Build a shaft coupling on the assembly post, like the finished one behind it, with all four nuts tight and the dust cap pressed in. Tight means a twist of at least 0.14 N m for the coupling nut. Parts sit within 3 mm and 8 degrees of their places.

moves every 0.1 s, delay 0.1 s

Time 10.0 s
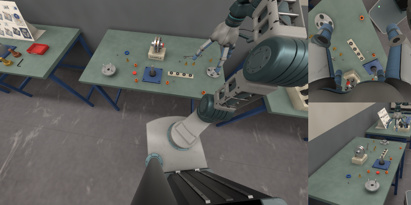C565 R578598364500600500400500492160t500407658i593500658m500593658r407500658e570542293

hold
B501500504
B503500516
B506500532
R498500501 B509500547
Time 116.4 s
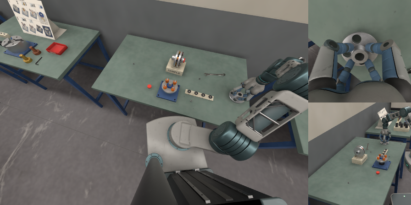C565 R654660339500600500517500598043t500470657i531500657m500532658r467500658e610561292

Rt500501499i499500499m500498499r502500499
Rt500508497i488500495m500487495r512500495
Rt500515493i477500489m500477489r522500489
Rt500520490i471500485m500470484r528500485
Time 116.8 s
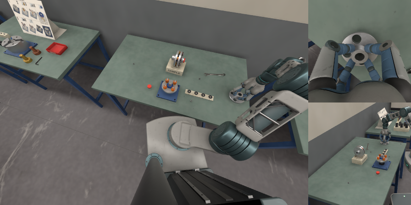C565 R654660339500600500517500598039t500471657i529500657m500529657r471500657e610561292

Rt500519491i472500486m500471485r527500486
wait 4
R500498500
hold
hold
hold
R500493500
R497486500
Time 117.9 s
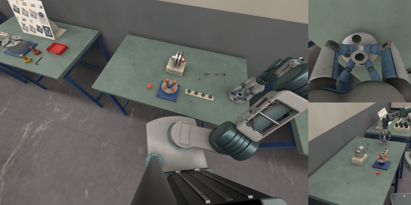C565 R654660339500600500517500598037t500472656i528500656m500528657r472500656e610561292

R483481501500502500500e488492492
R467478503500503500500
R454478504500503500500
R448480506500504501500
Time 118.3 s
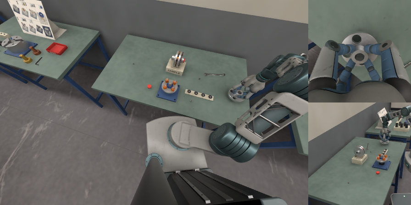C565 R647653340500600500520500598037t500472656i528500656m500528657r472500656e605557289

R446483506499504501500
R446483505499504501500
R445484505500504501500
R445484505500504501500
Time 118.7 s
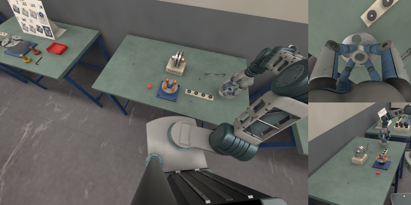C565 R622645342500600500526500597037t500472656i528500656m500528657r472500656e590548283

R446484505500504500500
R446484506500504500500
R445485506500504501500
R445485505499504501500
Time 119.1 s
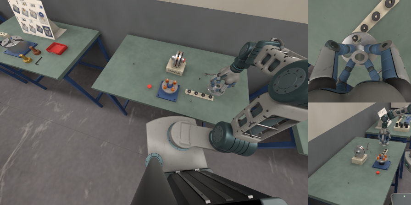C565 R602639344501600501531499595037t500472656i528500656m500528657r472500656e584545280

R445485505499504501500
R445484506500504501500
R446484506500504501500e491501501
R446484506500504501500
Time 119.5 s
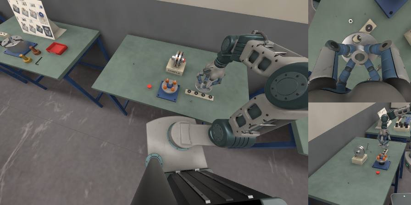C565 R579633346501600500537499593037t500472656i528500656m500528657r472500656e579543278

R445485505500504501500
R445486506500504501500
R445487506499504500500
R445488505500504500500t500518492i472499486r526499487
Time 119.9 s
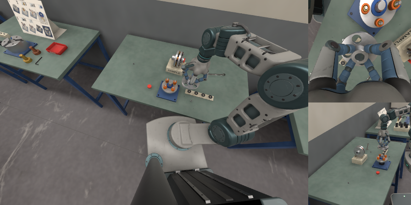C565 R556627349500600500543500590037t500472656i528500656m500528657r472500656e575543281

R446493506500504501500
R451499505500503501500
R464507504500502501500e484506516
R478512502
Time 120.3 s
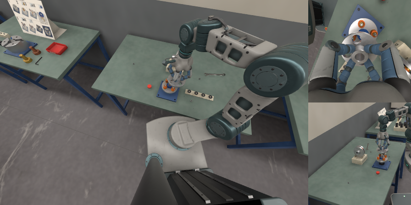C565 R531625351500600500548500588037t500472656i528500656m500528657r472500656e568545292

R491509500
hold
hold
hold
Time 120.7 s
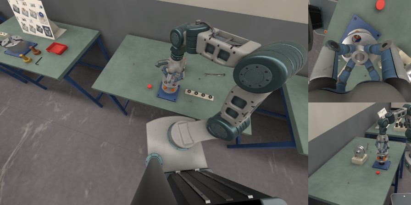C565 R527628352500600500549500587037t500472656i528500656m500528657r472500656e566546293

hold
hold
hold
R500500500
hold
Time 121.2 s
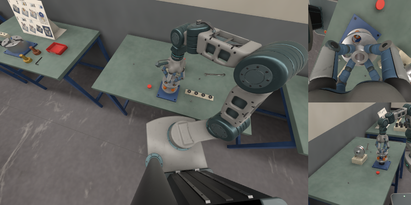C565 R528628352500600500549500587037t500472656i528500656m500528657r472500656e567546293

hold
hold
R500502499
R500505499500499500500
R500507499
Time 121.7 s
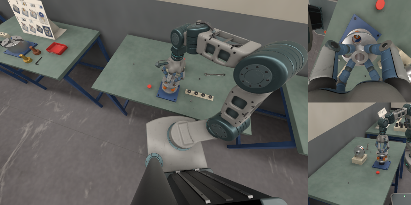C565 R528629352500600500549500587037t500472656i528500656m500528657r472500656e566546294

R500508500i472499486m500471485r526499488
R500508500
R500509500
R500509500
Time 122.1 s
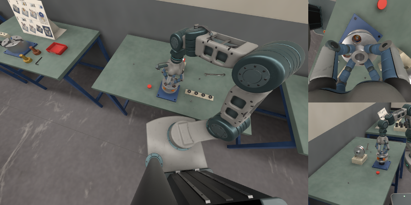C565 R528633351500600500548500588037t500472656i528500656m500528657r472500656e566546294

R500509500
R500508500
R500508500
hold
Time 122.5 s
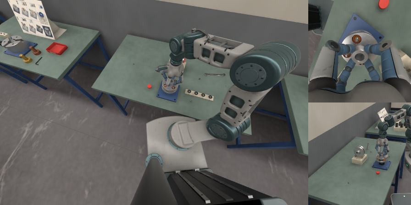C565 R528637352500600500548500588037t500472656i528500656m500528657r472500657e565547295

R500501500i472499486m500471484r526499487
hold
Ri472499486r526499487
R500500500t500514494i479499490m500478489r520499491
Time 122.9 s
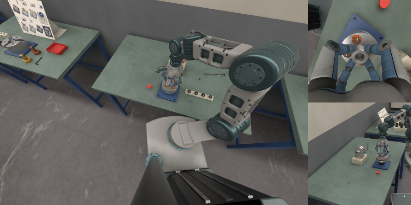C565 R528638352500600500548500588037t500472656i528500656m500528657r472500657e565547296

Rt500505498i493500497m500492497r507500497
Rt500499500i501500500m500501500r499500500
Rt500497500i503500500m500503500r497500500
Rt500495500i504500500m500505500r495500500
hold
Rm500503500
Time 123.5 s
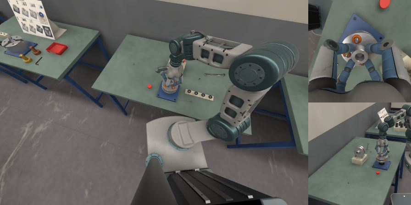C565 R528638352500600500548500588046t500468656i532500656m500532657r468500657e565547296

Rt500498500i503500500m500502500r498500500
Rt500498501i503500501m500502501r498500501
Rt500498501
hold
Rm500501500r499500500
Ri501500500
R500499500
R500494500
R500488500
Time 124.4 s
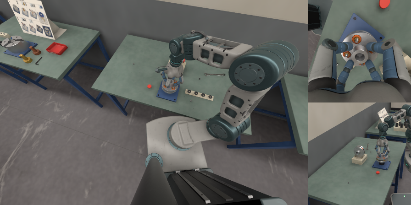C565 R528638352500600500548500588053t500464657i536500657m500536658r464500657e565547295

R500484500
R500483500
R500489500
hold
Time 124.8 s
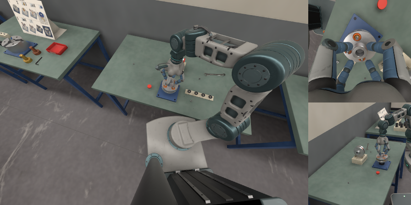C565 R528632352500600500548500588053t500464657i537500657m500536658r464500657e566546294

hold
hold
Rt500497501i505500502m500503501r495500501
Rt500483504i522500504m500516504r478500504
Rt500466504i559500498m500537504r441500498
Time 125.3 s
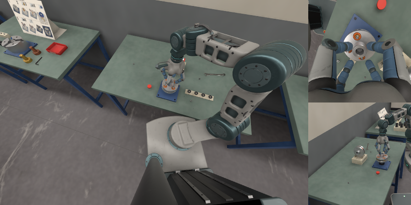C565 R528631352500600500548500588056t500462658i539500658m500538658r462500658e566546294

Rt500455501i570500488m500545501r430500489
Rt500460496i560500482m500543496r440500482
Rt500475495i533500485r467500485
Ri515500490r484500490
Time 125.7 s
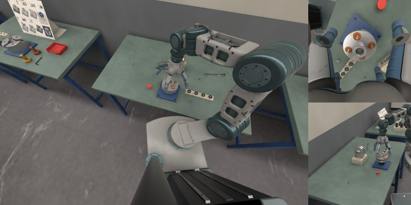C565 R528631352500600500548500588152t500413659i609500650m500585660r391500650e566546294

Rt500496499i510500492r488500491
hold
R504497500500501500500t500512500i506500495m500489500
R511490499500503500500
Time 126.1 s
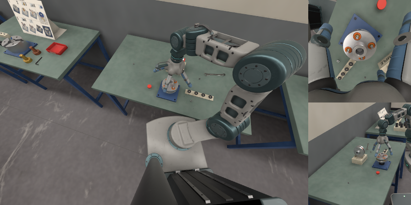C565 R528631352500600500548500588160t500407657i622500640m500593658r377500640e566546294

R524491498500505500500t500511500m500489500
R538501498500506500500t500511499m500490499
R547512497500507500500t500511500m500490500
R549519497500508500500t500511500m500490500
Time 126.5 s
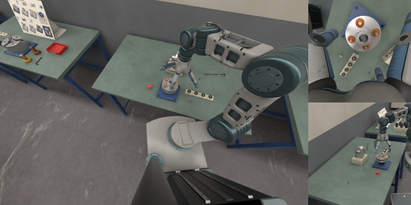C565 R540630351499600500555500584135t500424658i624500638m500578658r376500638e570545290

R547524497500508499500t500512500m500489500
R544529498500508499500t500512500m500489500
R538534498500508500500t500512500m500489500
R530539498500508500500t500512500m500489500e502510508
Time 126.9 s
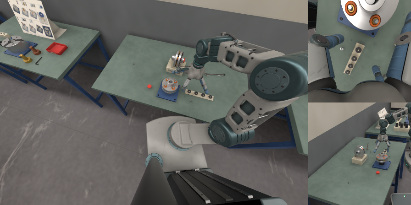C565 R559641350500600500564500577108t500439658i624500638m500566658r376500638e574545286

R520538499500506499500t500512500m500489500e500510511
R510530499501503499500t500512500m500489500
R503519500t500512500m500488500
Rt500512500m500488500
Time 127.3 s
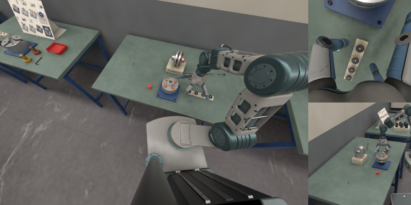C565 R567655349500600500570500572081t500453658i624500638m500553658r376500638e575548291

R499501500t500512500m500487500
Rt500512500m500487500
Rt500506500m500487500
R500500500
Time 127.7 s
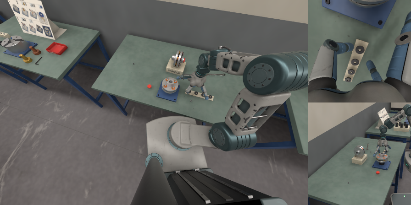C565 R567656349500600500570500572051t500468658i624500638m500539658r376500638e575548292

Rt500507498i499500501m500490497r501500501
Rt500502500i500500499m500495500r500500499
Rt500507497i499500501m500490496r501500501
R500505500t500503501i501500499m500497501r499500499
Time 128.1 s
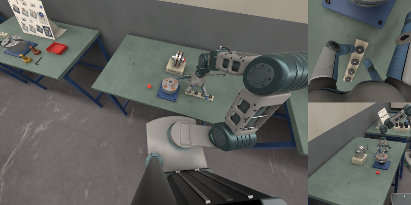C565 R567656349500600500570500572035t500473657i623500639m500528657r377500639e575548292

R500510500m500497501
R500512500t500501502m500499502
R499510501t500503500m500496500
R499506501t500506498i499500501m500491497r501500501
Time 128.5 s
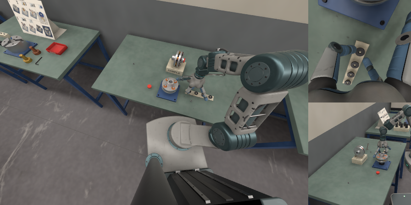C565 R567660349500600500570500572030t500476658i624500638m500525658r376500638e575549294

Rt500502500i499500500m500497500r501500500
Rt500506497i498500501m500491496r502500502
Rt500498501i501500499m500502501r500500499
Rt500503501i501500499m500498501
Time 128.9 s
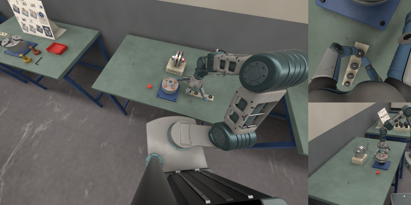C565 R566661350500600500570500572017t500482656i623500639m500517655r377500639e574550295

Rr499500499
Rt500504500m500498501
Rt500505500m500496501
Rt500505500m500496500
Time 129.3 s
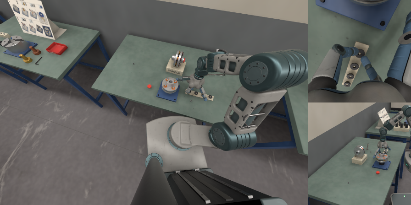C565 R566661350500600500570500572015t500484657i624500638m500517657r376500638e574550295

Rt500505500m500495500
Rt500505500m500494500
Rt500501499m500499499
Rt500504498i499500501m500494497r502500502
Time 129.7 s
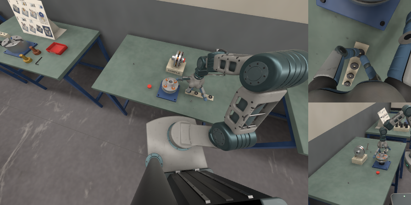C565 R566661350500600500570500572008t500487658i624500638m500514659r376500638e574550295

Rt500506496i496500504m500492495r507500506
Rt500506497i494500505
Ri493500505r507500506
Ri493500505r507500505
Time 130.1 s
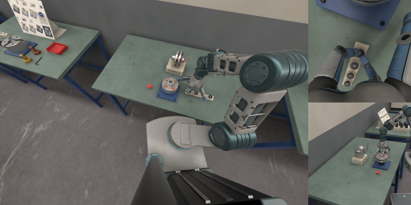C565 R566661350500600500570500572008t500487658i620500642m500514658r381500643e574550295

Ri493500505r507500505
Rr506500504
Ri495500504r507500505
R500496500i495500504r507500504
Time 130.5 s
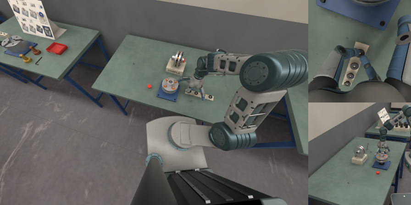C565 R566661350500600500570500572008t500487658i612500647m500514658r390500649e574550295

R500489500i494500504
R496475499500503500500i493500504
R490463498500508500500i493500504r504500502
R479459496500510500500
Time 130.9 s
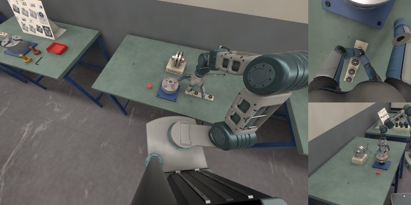C565 R565651349500600501573499568008t500487658i605500652m500514658r396500652e575547289

R468460494499511500500
R460465493499512500500
R455469492499512500500
R453474491499511500500
